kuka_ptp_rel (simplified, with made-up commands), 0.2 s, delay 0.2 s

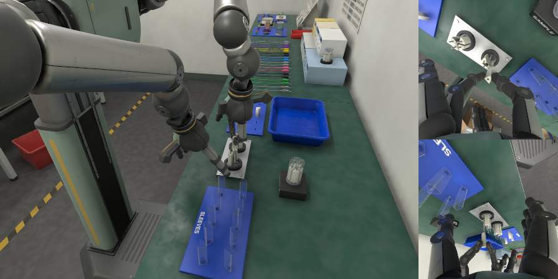R joints 109 52 -125 137 -47 -13 15, 398 -133 104, 17 33 -93, -89 46 0, 126, tips 0 -75 145, 23 74 147, 0 74 147, -23 74 147. L joints 110 -7 -118 88 -69 25 -58, 468 -43 125, -8 14 -99, 49 -86 -16, 8, tips 0 14 144, 23 -96 135, 0 -12 147, -23 -90 138. Torso joints 729. Base. Camera 560 -671 568, -21 79 -58, 97 24 -3

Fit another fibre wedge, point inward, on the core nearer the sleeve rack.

L: PTP_REL {A1 -0.73, A2 0.17, A3 0.23, A4 -0.95, A5 -0.49, A6 0.11, A7 2.47}
L: GRIP(0.0)
